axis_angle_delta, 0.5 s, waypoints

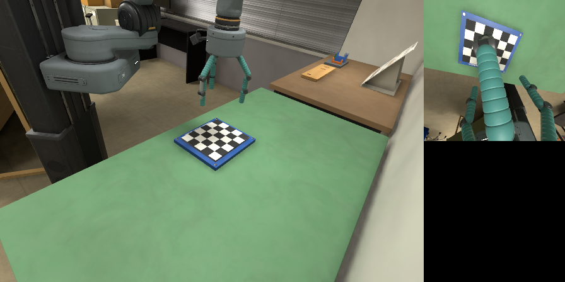R 466 -70 179, 0 0 -100, 35 -94 0, 128. Base. Camera 441 -696 478, 3 80 -60, 99 4 9

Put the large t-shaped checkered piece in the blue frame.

done
